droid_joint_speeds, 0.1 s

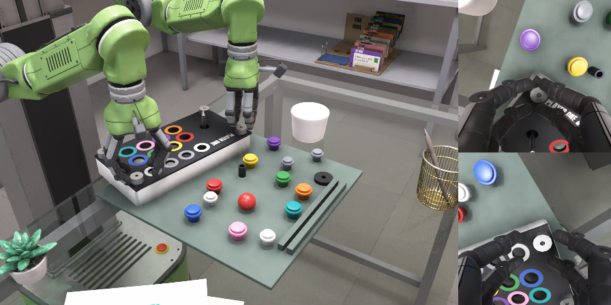R joints -11 -34 68 81 68 -157 -157, 397 -136 78, 0 0 -100, -56 -83 0, 38, tips 18 -23 146, 18 30 147, -18 23 146, -18 -23 146. L joints -12 -25 84 48 129 136 -109, 465 118 80, 0 0 -100, 35 -94 0, 6, tips 18 12 146, 18 -10 146, -18 -11 146, -18 11 145. Torso joints 650. Base. Camera 912 -600 551, -47 69 -55, 84 55 -2

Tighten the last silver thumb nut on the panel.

[0.00, -0.01, -0.01, 0.01, -0.01, 0.00, 0.00, 0.75, 0.000, 0.000, 0.000, 0.000, 0.000, 0.000, 0.000, 0.000, 0.000, 0.000, 0.000, 0.000, 0.00, -0.02, 0.01, 0.01, 0.01, -0.01, 0.01, 0.91, 0.000, 0.000, 0.000, 0.000, 0.000, 0.000, 0.000, 0.000, 0.000, 0.000, 0.000, 0.000, 0.002, 0.000, 0.000, 0.00]
